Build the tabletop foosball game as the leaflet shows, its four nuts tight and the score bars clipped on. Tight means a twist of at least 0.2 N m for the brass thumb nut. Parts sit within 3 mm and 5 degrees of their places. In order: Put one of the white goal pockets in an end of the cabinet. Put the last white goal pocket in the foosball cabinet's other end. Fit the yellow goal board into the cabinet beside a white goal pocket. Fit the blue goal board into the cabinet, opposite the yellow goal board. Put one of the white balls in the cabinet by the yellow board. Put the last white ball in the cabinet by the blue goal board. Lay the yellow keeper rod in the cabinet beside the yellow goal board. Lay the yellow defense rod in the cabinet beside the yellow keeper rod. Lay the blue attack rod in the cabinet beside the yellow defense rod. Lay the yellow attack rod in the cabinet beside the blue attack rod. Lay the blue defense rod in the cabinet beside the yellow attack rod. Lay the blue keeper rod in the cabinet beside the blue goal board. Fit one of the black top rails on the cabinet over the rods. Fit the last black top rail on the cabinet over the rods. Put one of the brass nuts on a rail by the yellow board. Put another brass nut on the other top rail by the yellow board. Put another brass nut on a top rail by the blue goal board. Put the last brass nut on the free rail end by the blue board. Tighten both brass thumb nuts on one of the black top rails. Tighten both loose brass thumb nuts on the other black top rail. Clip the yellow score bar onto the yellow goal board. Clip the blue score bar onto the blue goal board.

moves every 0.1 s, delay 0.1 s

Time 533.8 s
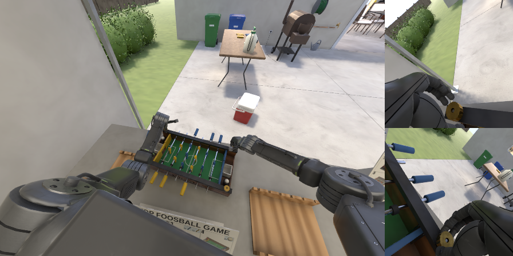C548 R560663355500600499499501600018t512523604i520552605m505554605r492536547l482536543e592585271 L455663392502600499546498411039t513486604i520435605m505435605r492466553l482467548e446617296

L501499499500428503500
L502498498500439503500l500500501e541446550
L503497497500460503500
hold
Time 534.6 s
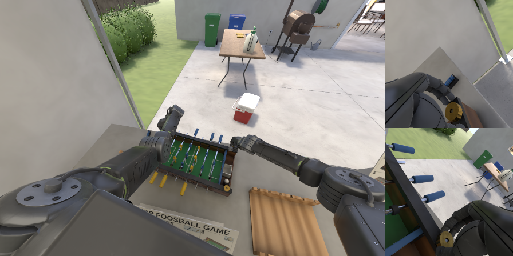C548 R560663354500600500499500600018t512523604i520552605m505554605r492536547l482536543e592585271 L455663392500600500597500478039t513486604i520435605m506435605r492466555l482467550e466601313

L501497499500503500500t500495500i500505500m500505500
L501498499500504500500i500505500
L500498499500504500500t500495500i500505500m500505500
L500499498500505500500t500496500i500505500m500505500
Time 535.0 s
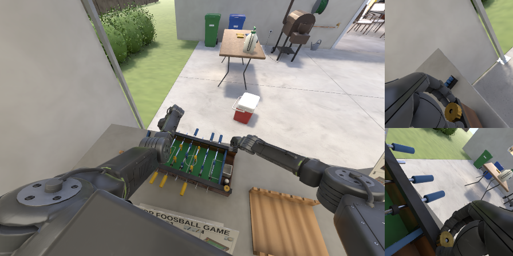C548 R560663354500600499499501600018t512523604i520552605m505554605r492536547l482536543e592585271 L455663393500600500597500475030t513482605i520440605m506439605r492466555l482467550e466602312

L500499497500505500500t500496500i500505500m500505500
L501499497500506500500t500496500i500505500m500505500
L501498497500510500500t500496500i500505500m500505500
L501499497500525500500t500499500i500501500m500501500
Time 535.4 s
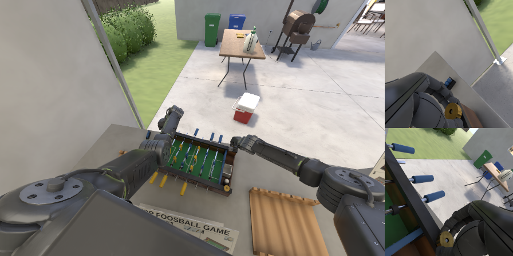C548 R560663354500600499499501600018t512523604i520552605m505554605r492536547l482536543e592585271 L455663393500600500595500469021t513478605i520445606m506444606r492466555l482467550e465604311

L501499497500542499500t500494498i499504498m499503498r500500499l500500499
L501499497500555500500t500488496i499506497m499506497r500500498l501500498
L500498498501560500500t500486495i499509497m500507497e462530468
L500498498501562500500r500500498l501500498e451520476
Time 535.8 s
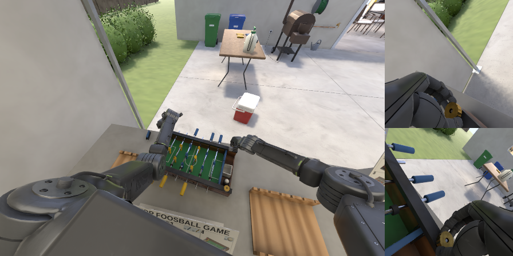C548 R560663354500600499499501600018t512523604i520552605m505554605r492536547l482536543e592585271 L455663392500600499572499431019t513476604i520445605m505445605r492466554l482467549e461613302

L500498498501563500500t500487497r500500498l501500498
Rt500514496i499492497 L500498498501564499500r500500498
L500498498501564499500t501487497r500500498l500500498
L501498498501564499500
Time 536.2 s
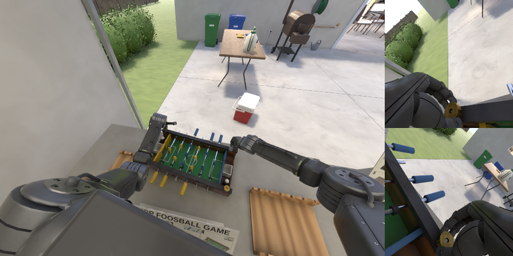C548 R561663354500600499499501600018t512523604i520552605m505554605r492536547l482536543e592585271 L455663392499600499510499401019t512476604i520446605m506445605r492466552l483467547e446618295

L501498498501563499500t502487496r500500498l500500498
L500498498500563499500
L500498498500559498500r500500498l500499498
L500497498501543498500
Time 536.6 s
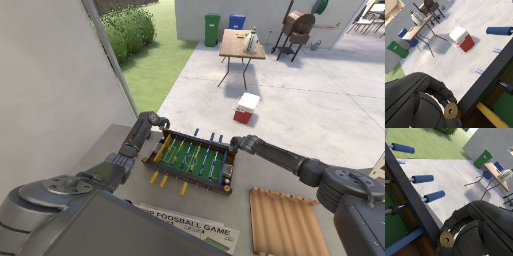C548 R561663354500600499499501600018t512523604i520552605m505554605r492536547l482536543e593585271 L456663392498600499443499418019t512477604i520446605m506445605r492467550l482467545e433612300

L501497498501524498500
Lt503486496r500499499l500499499
hold
hold
